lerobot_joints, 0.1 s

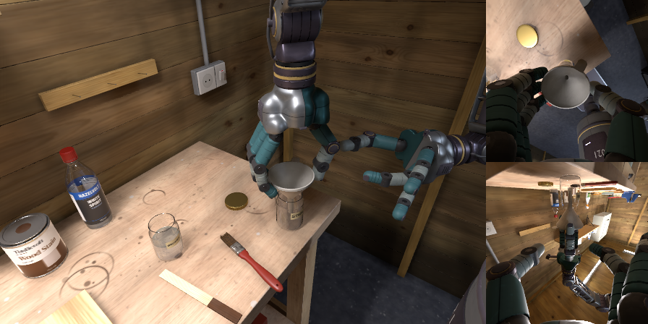R joints 62 57 -6 121 66 84 76, 442 -283 167, 65 76 6, -76 65 0, 109, tips 0 -70 232, 37 163 208, 0 67 235, -37 164 207. L joints -40 50 -12 107 -14 35 94, 551 -137 160, 0 1 -100, -65 -76 0, 106, tips 0 66 233, 37 -56 235, 0 -68 235, -37 -58 235. Torso joints 243. Camera 244 362 604, 56 -60 -56, -76 -65 -7
{"right_j1.pos": 61.8, "right_j2.pos": 57.3, "right_j3.pos": -6.4, "right_j4.pos": 120.8, "right_j5.pos": 66.2, "right_j6.pos": 84.1, "right_j7.pos": 76.2, "right_grip.pos": 54, "right_thumb_x.pos": 0.0, "right_thumb_y.pos": -69.8, "right_thumb_z.pos": 232.0, "right_index_x.pos": 36.8, "right_index_y.pos": 162.6, "right_index_z.pos": 208.2, "right_middle_x.pos": 0.0, "right_middle_y.pos": 67.2, "right_middle_z.pos": 234.5, "right_ring_x.pos": -36.8, "right_ring_y.pos": 164.2, "right_ring_z.pos": 206.6, "left_j1.pos": -40.2, "left_j2.pos": 50.0, "left_j3.pos": -11.5, "left_j4.pos": 107.2, "left_j5.pos": -14.3, "left_j6.pos": 35.3, "left_j7.pos": 94.3, "left_grip.pos": 52, "left_thumb_x.pos": 0.0, "left_thumb_y.pos": 65.8, "left_thumb_z.pos": 232.9, "left_index_x.pos": 36.8, "left_index_y.pos": -55.5, "left_index_z.pos": 235.0, "left_middle_x.pos": 0.0, "left_middle_y.pos": -68.0, "left_middle_z.pos": 234.7, "left_ring_x.pos": -36.8, "left_ring_y.pos": -58.1, "left_ring_z.pos": 234.8, "t1.pos": 242.5}

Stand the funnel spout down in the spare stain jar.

{"right_j1.pos": 61.8, "right_j2.pos": 57.4, "right_j3.pos": -6.4, "right_j4.pos": 120.8, "right_j5.pos": 66.1, "right_j6.pos": 84.1, "right_j7.pos": 76.2, "right_grip.pos": 55, "right_thumb_x.pos": 0.0, "right_thumb_y.pos": -70.3, "right_thumb_z.pos": 232.0, "right_index_x.pos": 36.9, "right_index_y.pos": 164.1, "right_index_z.pos": 207.0, "right_middle_x.pos": 0.0, "right_middle_y.pos": 67.6, "right_middle_z.pos": 234.5, "right_ring_x.pos": -36.9, "right_ring_y.pos": 164.1, "right_ring_z.pos": 206.6, "left_j1.pos": -40.2, "left_j2.pos": 50.6, "left_j3.pos": -11.7, "left_j4.pos": 107.4, "left_j5.pos": -14.4, "left_j6.pos": 34.2, "left_j7.pos": 94.4, "left_grip.pos": 45, "left_thumb_x.pos": 0.0, "left_thumb_y.pos": 60.9, "left_thumb_z.pos": 232.7, "left_index_x.pos": 36.9, "left_index_y.pos": -53.6, "left_index_z.pos": 234.8, "left_middle_x.pos": 0.0, "left_middle_y.pos": -64.1, "left_middle_z.pos": 234.5, "left_ring_x.pos": -36.9, "left_ring_y.pos": -55.5, "left_ring_z.pos": 234.7, "t1.pos": 242.5}
